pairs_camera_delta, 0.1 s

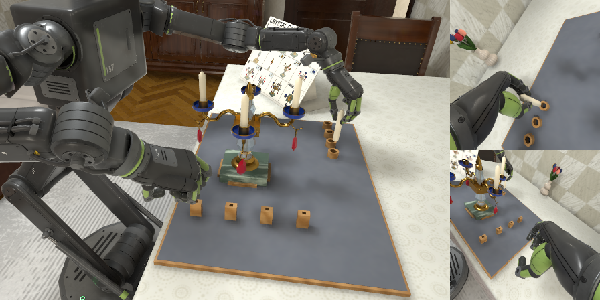R -82 75 616, -1 66 75, 96 -22 20, 26, tips 16 18 106, 16 75 107, 6 43 74, -10 40 66, -22 39 60. L 332 -93 1017, -1 84 54, -73 -38 57, 9, tips 15 -33 124, 23 -58 125, 6 -58 125, -10 -43 56, -22 -42 51. Base. Camera 616, 1 -84 -54

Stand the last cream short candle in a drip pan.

R: position x=+0 y=+0 z=+0 rotation rx=-0.1 ry=+0.0 rz=+0.0 grip=+1 thumb thumb_x=+0 thumb_y=+0 thumb_z=+0 middle middle_x=+0 middle_y=+0 middle_z=+0 ring ring_x=+0 ring_y=+0 ring_z=+0 little little_x=+0 little_y=+0 little_z=+0 | L: position x=-3 y=-33 z=-17 rotation rx=+0.1 ry=+0.0 rz=+0.0 grip=-9 thumb thumb_x=+1 thumb_y=-10 thumb_z=-3 index index_x=-1 index_y=+5 index_z=-2 middle middle_x=+0 middle_y=+5 middle_z=-2 ring ring_x=+0 ring_y=+0 ring_z=+0 little little_x=+0 little_y=+0 little_z=+0 | base forward=+0 left=+0 turn_left=+0.0
